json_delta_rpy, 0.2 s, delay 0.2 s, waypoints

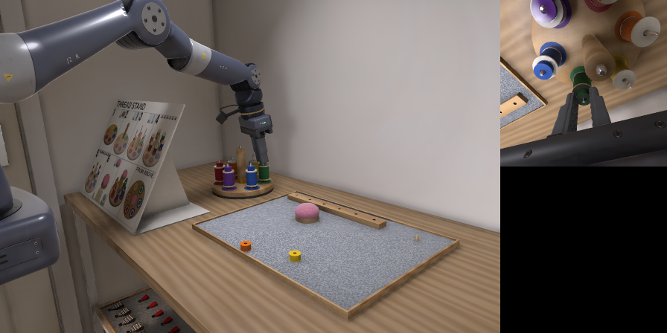R 759 40 91, 16 -7 -98, 40 92 0, 19. Base. Camera -19 -650 333, 70 67 -25, 68 -73 -5

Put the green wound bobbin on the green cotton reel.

{"arm": {"position": {"x": -0.3, "y": -0.3, "z": -3.8}, "rotation": {"roll": 0.1, "pitch": -0.2, "yaw": 0.0}, "grip": 0.15}, "base": {"forward": -0.6, "left": 0.6, "turn_left": 0.0}}
